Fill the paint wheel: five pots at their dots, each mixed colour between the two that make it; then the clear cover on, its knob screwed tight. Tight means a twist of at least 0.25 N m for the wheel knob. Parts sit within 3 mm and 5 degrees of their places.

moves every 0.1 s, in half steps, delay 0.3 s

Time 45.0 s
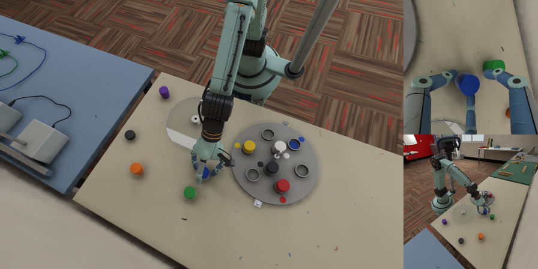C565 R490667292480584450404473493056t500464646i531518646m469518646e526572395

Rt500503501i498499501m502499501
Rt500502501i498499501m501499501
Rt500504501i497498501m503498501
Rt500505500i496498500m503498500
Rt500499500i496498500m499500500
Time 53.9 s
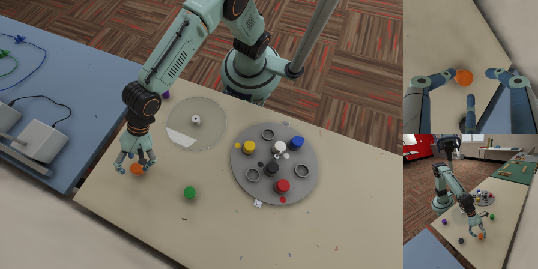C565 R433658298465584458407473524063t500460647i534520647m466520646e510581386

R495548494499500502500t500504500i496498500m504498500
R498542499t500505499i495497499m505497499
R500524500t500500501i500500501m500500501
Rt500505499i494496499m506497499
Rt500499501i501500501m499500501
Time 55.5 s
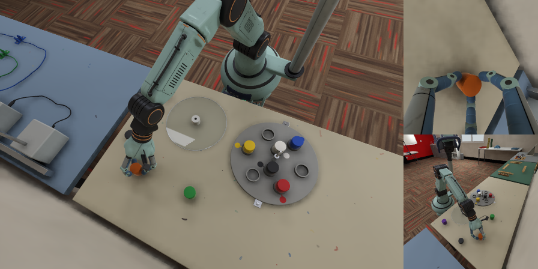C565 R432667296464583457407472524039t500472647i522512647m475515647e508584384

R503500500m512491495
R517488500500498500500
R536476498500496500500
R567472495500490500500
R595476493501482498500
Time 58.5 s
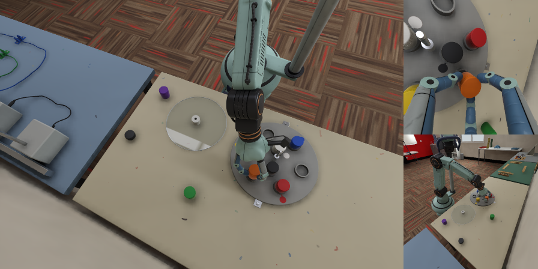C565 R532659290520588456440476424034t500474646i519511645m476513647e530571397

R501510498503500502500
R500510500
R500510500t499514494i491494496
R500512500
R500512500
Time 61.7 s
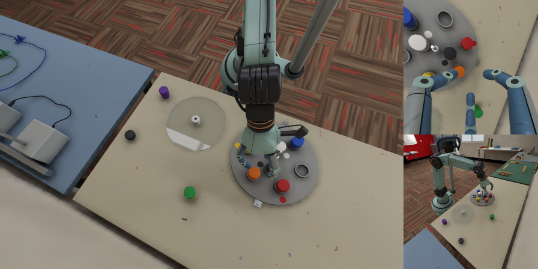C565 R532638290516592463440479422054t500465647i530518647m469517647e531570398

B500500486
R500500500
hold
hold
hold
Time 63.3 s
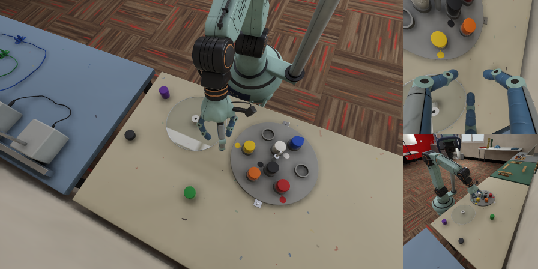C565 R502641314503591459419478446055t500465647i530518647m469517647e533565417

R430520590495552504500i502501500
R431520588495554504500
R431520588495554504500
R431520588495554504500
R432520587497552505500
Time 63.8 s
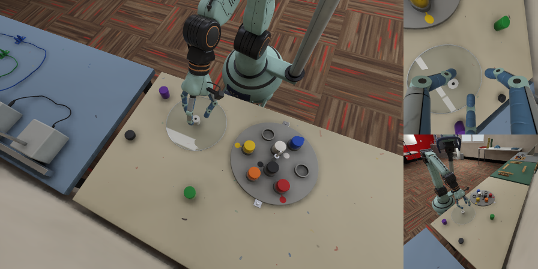C565 R482646338483589457404476489062t500461647i534519647m466520647e544563429

R431522588498548503500
R432522587498542503500
R435524582500536503500
R448524564502526501500
R466524542502518501500
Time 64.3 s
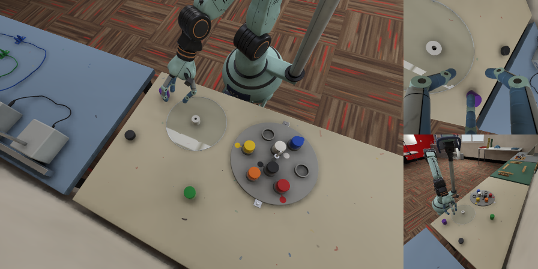C565 R463652362462586466410475536063t500460647i534519647m465520647e553564428

R482514522
hold
hold
hold
R494522501t500503499i496498499m504498499
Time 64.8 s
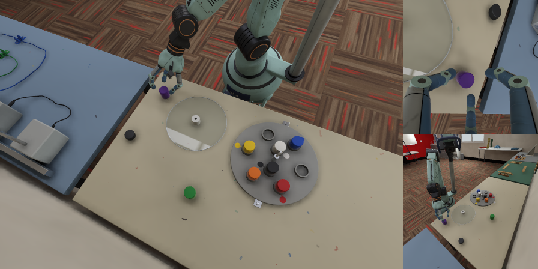C565 R451658377455585474420474555063t500460647i534519647m465520647e552564421

R489542502t500507498i492496498m508495498
R490548503t500502499i497499499m502498499
R496542502t500506499i493496498m507496498
R500526500t500501500i498499500m502499500
Rt500505500i493496499m508496499
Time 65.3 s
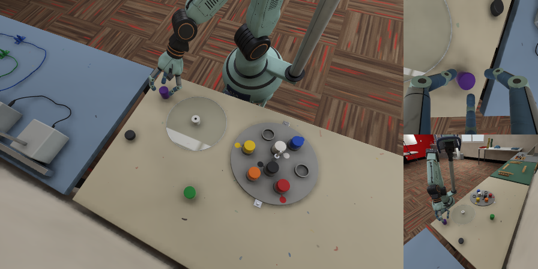C565 R450662378455585475420474555056t500464646i531518646m469518646e548564420

R502500501t500498502i504502502m497502502
Rt500502501i499499501m501499501
Rt500503500i498499501m502499501
Rt500505500
Rt500505500i497498500m503498500
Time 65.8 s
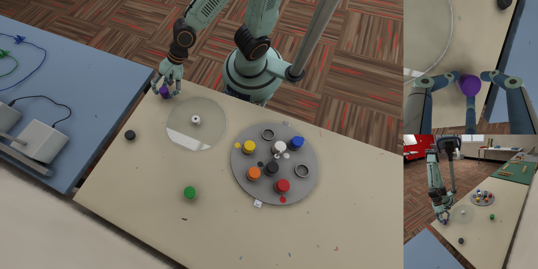C565 R450668378455585475420474555044t500468646i525515645m475515645e545564418

Rt500504500i496498500m504498500
Rt500499500m499500500
Rt500501500i499500500m501499500
Rt500506498i494497497m507496497
Rt500512496i488493495m513492495
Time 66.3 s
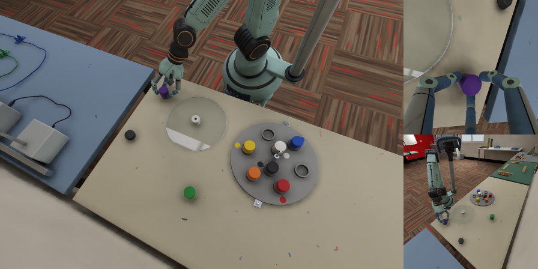C565 R450668378455585475420474555038t500472647i523513646m476514647e545564418

Rt500510496i489493495m512493495
hold
R501498498t500509497m512492495
R514488490500496500500
R529478479500492500500i491495496
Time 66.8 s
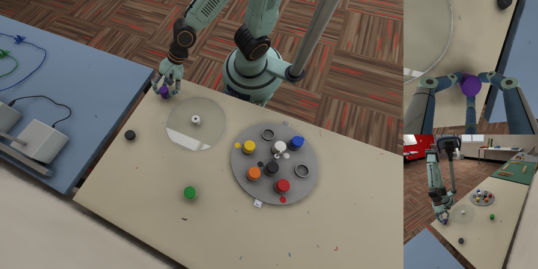C565 R450668378455585475420474555035t500474646i521512645m477514646e545564418

R555470463500484500500t500510497
R576468448500476500500t500510496i490495496
R587466439500470500500t500511496m513491494
R592466435498468499500t500512495i488494495m514490493
R595466435500466497500t500513495i487493494m515489492
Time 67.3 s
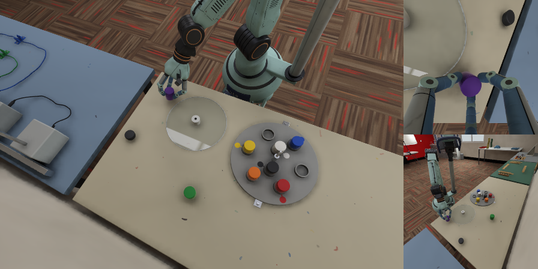C565 R459663372457585471416473547034t500474646i520512645m478514646e550564423

R595466435501466498500
R596464433502466497500
R596466433501464496500
R593468433501464496500
R594466432502464497500
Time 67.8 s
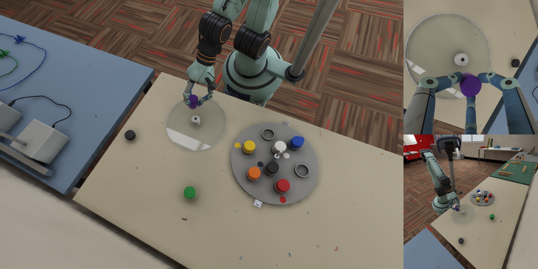C565 R484653354467586460406473520034t500474646i520512645m478513646e554565440

R593468433502466497500
R596470433500466497500
R596472433500468497500i488493495
R597472431502468497500
R596474433502470497500
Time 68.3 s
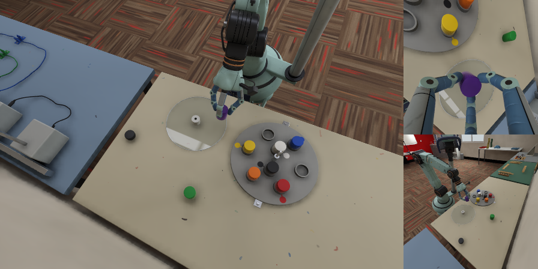C565 R509644336482587454404474489034t500474646i520512645m478513646e541565446

R600476431502470497500
R599482432501472498500
R597488431501474498500
R597496431501476498500
R597506431501478498500i489494496m514488493
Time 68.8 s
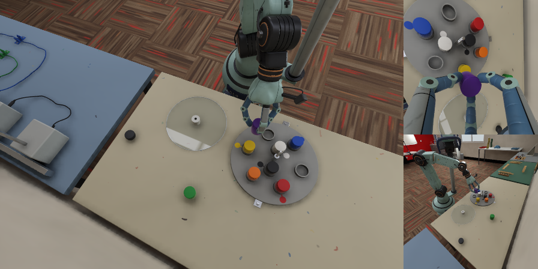C565 R536637318496588453411476463034t500474646i520512645m478513646e529565434

R596522433501478498500
R590542438501480498500
R572568450500486497500
R554586462500490497500
R529580479498494499500
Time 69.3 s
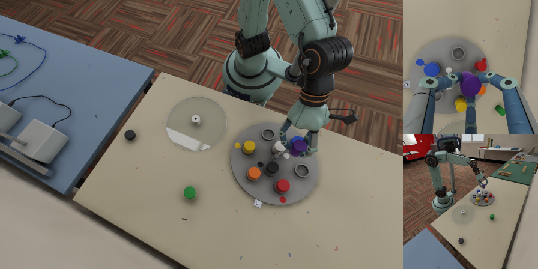C565 R562639300505589455420476444034t500474646i519512645m478513646e531566411

R513566492
R503538500
R502514501
hold
R500500500
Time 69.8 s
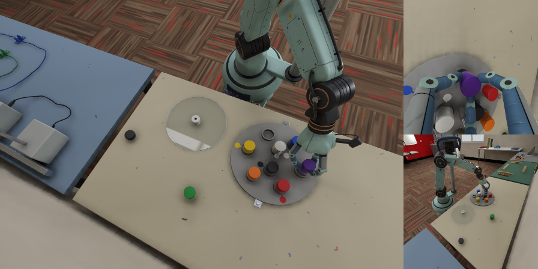C565 R572659293508589456424477440034t500474646i519512645m478513646e537570396

hold
R500504497506498499500
R502508497512498501500
R502510497513500502500
R501512498
R498510499
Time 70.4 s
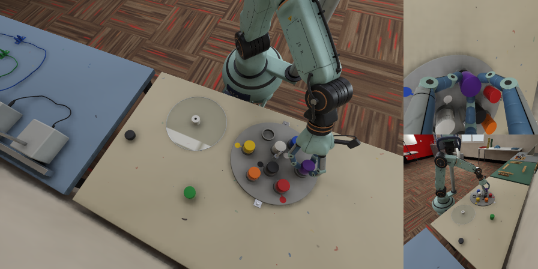C565 R573659293509590457424478439034t500474646i519512645m478513646e537571394

R497510500
R500510500
R500512500
R500512500
R500510500
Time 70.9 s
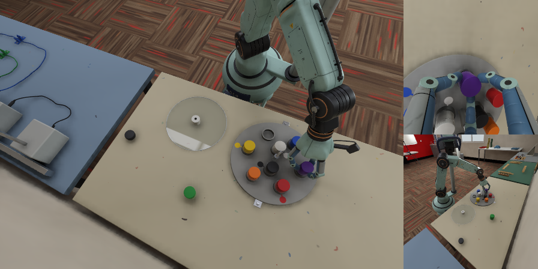C565 R573662293508592462424481438034t500474646i519512645m478513646e538572391

R500508500t500509496i493496497m510492495
Rt500502499i498499499m502498499
Rt500498500i501501500m499501500
Rt500497500i503502500m497502500
Rt500494500i507504500m494503500
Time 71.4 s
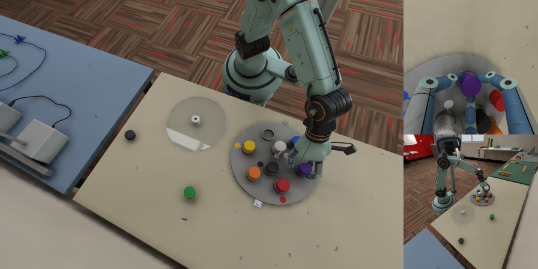C565 R573665293508592462424481438034t500474646i519512645m478513646e538572390

Rt500492500i509505500m493504500
Rt500495500i507504501m495502500
hold
hold
hold
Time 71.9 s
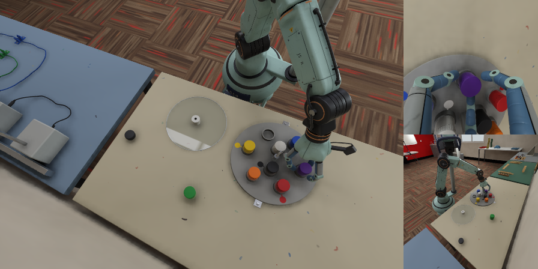C565 R573665293508592462424481438051t500466646i527516646m471517646e538572390

R500474500i501500500
R496446499500502500500
R484428499500504500500
R466424493500506500500
R436440490498512499500
R413468485496518499500t500499500i501501500m499501500
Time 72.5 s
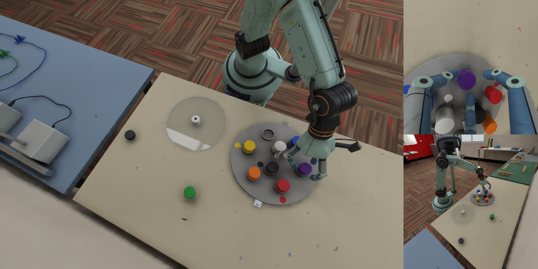C565 R572658293508592462424481438054t500465646i530517646m469517646e538572392

R399490483493522500500
R393502481492522501500t500497500i503501500m498502500
R389512483492522501500i502501500
R391516482492522501500t500497500i503502500m497502500
R391518482492522501500
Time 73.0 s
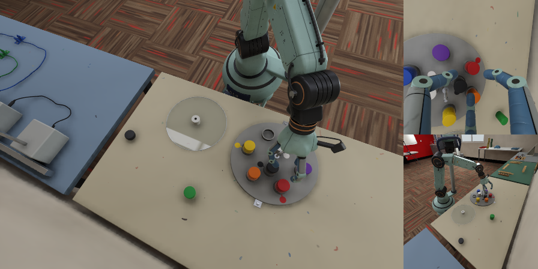C565 R550647289503590458415480451056t500464646i531518646m469518646e534570398

R391522482490522503500
R391522482490522503500
R391522482490522503500
R391522482492520504500
R391522482493520503500
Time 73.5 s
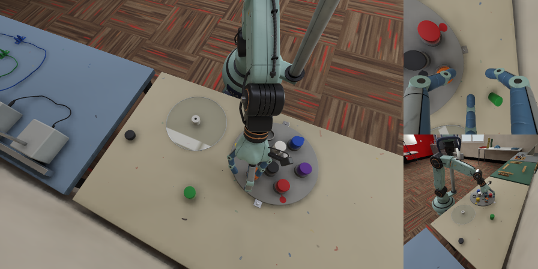C565 R520651284493587451407476471063t500461646i534520646m466520646e530570397

R395518482495518504500
R399516483498516503500
R417512486499514502500
R439508489499510502500
R467504494499506502500
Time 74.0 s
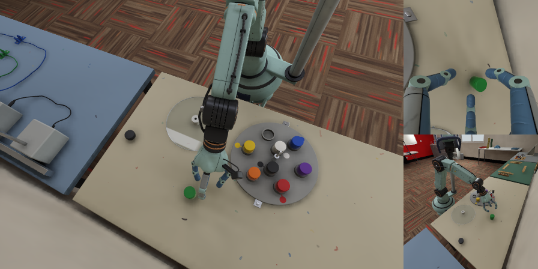C565 R490657279482584448404473489063t500461646i534520646m466520646e525574391

hold
hold
hold
R497520493
R496540488t500503499i495497499m504497499
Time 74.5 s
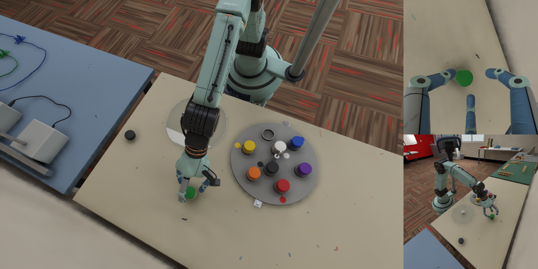C565 R479658277479584449404473495063t500461646i534520646m466520646e521577386

R497548490t500504500i496497500m504498500
R500540497t500501500i499499500m501499500
R500524503t500505500i493496499m507496499
Rt500501501i499500501m501499501
R500500500t500504499i494497499m505497499
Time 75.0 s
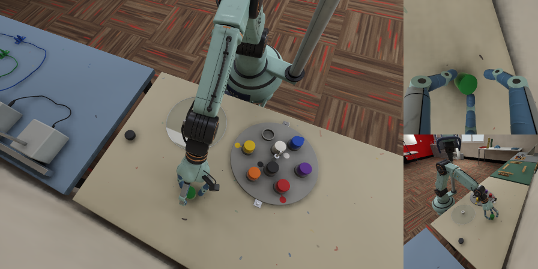C565 R479666275479584449404473495056t500464646i531518646m469518646e520580382

Rt500503501i497498501m502499501
Rt500504500i496498500m503498500
Rt500504501i497498501m503499501
Rt500505500i496497500m504498500
Rt500505500i496497500m504498500
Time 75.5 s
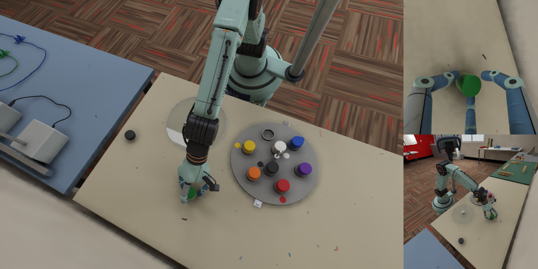C565 R479668275479583449404473495046t500468646i526515646m473515646e519580382

Rt500505500i495497500m504497500
Rt500500499i498499500m499500500
Rt500505498i494497497m506496497
Rt500511496i488493494m513492494
Rt500515495i484491492m518489492
Rm517490493
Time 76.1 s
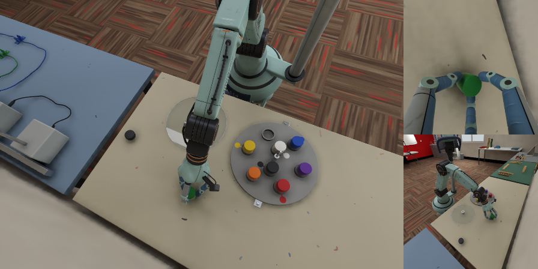C565 R479668275479583449404473495038t500472647i522512647m476515647e519580382

R502498501t500513495m516489493
R505482503
R515464510i487492494
R539454528500496500500
R564454548500492500500
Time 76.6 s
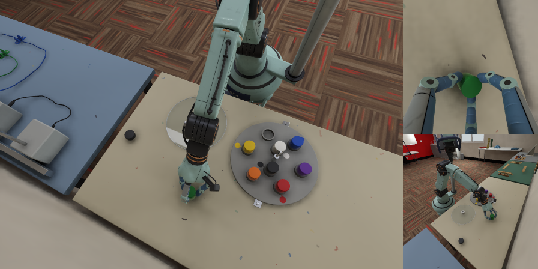C565 R479668276479584449404473495034t500474646i519511646m477514646e520580382

R578462560503490500500
R586470563504488498500
R588478562504488498500
R591482566506486499500i487493494m515488493
R592484567506484499500
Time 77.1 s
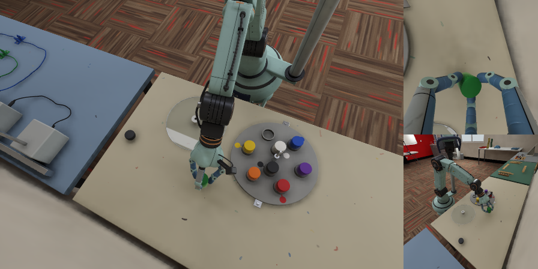C565 R492657285481584448404472491034t500474646i519511645m477514646e526572395

R592486567507484497500
R591490566507484497500
R591494566507482497500
R592496567504480498500
R592502567504478498500
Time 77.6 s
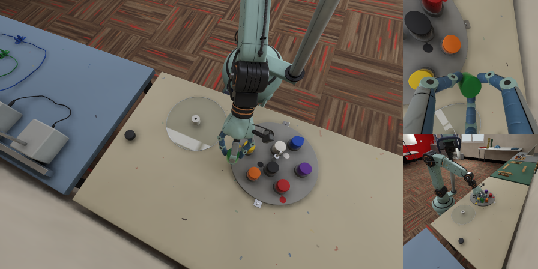C565 R516652303488586450406473477034t500474646i519511645m477514646e531565415

R589512565504478498500m515487492
R582524557504478498500
R557536540503484500500
R531540522501490498500
R513526509i489493495
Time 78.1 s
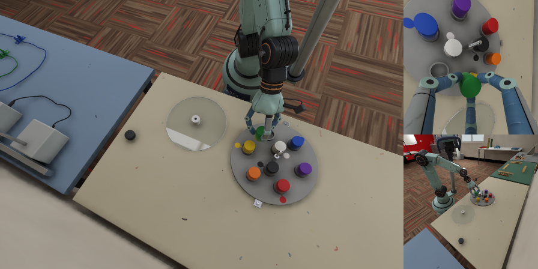C565 R541652321497587451412475460034t500474646i518511645m477514646e528565431

R505508503
hold
hold
R500500500503500500500
R500504497507500500500
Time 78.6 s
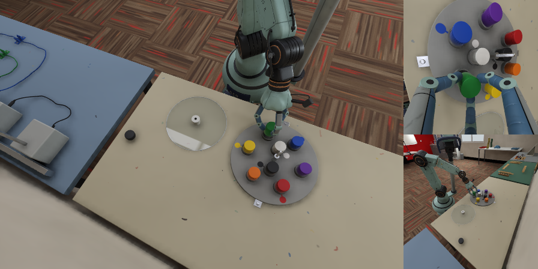C565 R550659327502587452415476453033t500474646i518511645m477513646e526565432

R500508493509500501500
R502510494512500501500
R501510496
R501510498
R500510500
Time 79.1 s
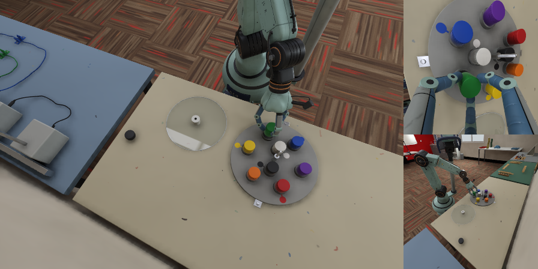C565 R550660327502589455416477451033t500474646i518511645m477513646e527565429

R500510500i490493496
R500510500
R499510502
R500512500
R501512498
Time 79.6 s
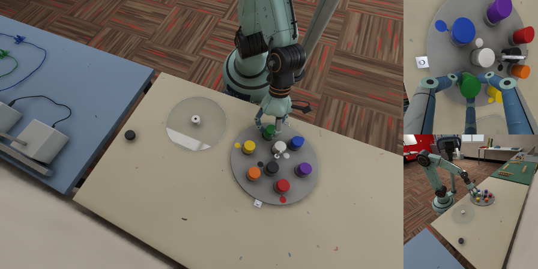C565 R550663326502591458416479451034t500474646i518511645m477513646e528565426

R501508498t499509496i494496497m510491495
R498504499t500502499i499499499m503498499
Rt500499500i501501500m499501500
Rt500497500i503502500m497502500
Rt500494500i507505500m494503500
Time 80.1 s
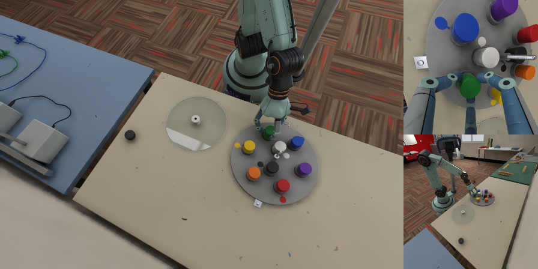C565 R550665326502591458416479451033t500474646i518510646m477513646e528565424

Rt500492500i511507500m492504500
Rt500495500i509505500m496502500
hold
hold
hold
